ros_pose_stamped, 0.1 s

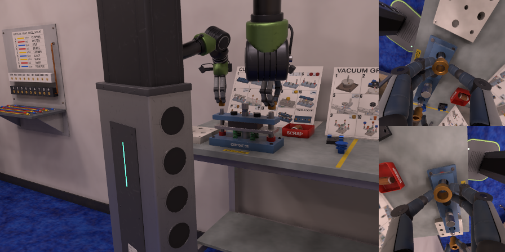R 445 45 177, 0 0 -100, -98 -20 0, 26, tips 0 -22 145, 12 21 146, -12 22 146. L 385 239 178, -1 -1 -100, 82 58 -1, 22, tips 0 19 144, 12 -20 146, -12 -20 146. Base. Camera -558 -728 387, 61 76 -23, 77 -63 -5
right_pose: {position: {x: 0.4453, y: 0.0451, z: 0.1768}, orientation: {x: 0.774, y: -0.634, z: 0.000, w: 0.001}}
right_gripper: {position: 0.0264}
right_thumb: {thumb_x: 0.0000, thumb_y: -0.0220, thumb_z: 0.1445}
right_index: {index_x: 0.0115, index_y: 0.0211, index_z: 0.1461}
right_middle: {middle_x: -0.0115, middle_y: 0.0220, middle_z: 0.1464}
left_pose: {position: {x: 0.3853, y: 0.2393, z: 0.1777}, orientation: {x: -0.460, y: -0.888, z: 0.004, w: 0.001}}
left_gripper: {position: 0.0223}
left_thumb: {thumb_x: 0.0000, thumb_y: 0.0192, thumb_z: 0.1443}
left_index: {index_x: 0.0115, index_y: -0.0202, index_z: 0.1458}
left_middle: {middle_x: -0.0115, middle_y: -0.0203, middle_z: 0.1461}
base: {forward: 0.0000, left: 0.0000, turn_left: 0.000}

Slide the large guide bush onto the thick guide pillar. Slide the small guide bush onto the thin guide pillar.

right_pose: {position: {x: 0.4446, y: 0.0456, z: 0.1752}, orientation: {x: 0.774, y: -0.634, z: 0.000, w: 0.001}}
right_gripper: {position: 0.0115}
right_thumb: {thumb_x: 0.0000, thumb_y: -0.0085, thumb_z: 0.1404}
right_index: {index_x: 0.0115, index_y: 0.0103, index_z: 0.1430}
right_middle: {middle_x: -0.0115, middle_y: 0.0092, middle_z: 0.1424}
left_pose: {position: {x: 0.3851, y: 0.2395, z: 0.1751}, orientation: {x: -0.460, y: -0.888, z: 0.000, w: 0.001}}
left_gripper: {position: 0.0077}
left_thumb: {thumb_x: 0.0000, thumb_y: 0.0069, thumb_z: 0.1396}
left_index: {index_x: 0.0115, index_y: -0.0102, index_z: 0.1424}
left_middle: {middle_x: -0.0115, middle_y: -0.0093, middle_z: 0.1424}
base: {forward: -0.0002, left: -0.0001, turn_left: 0.000}
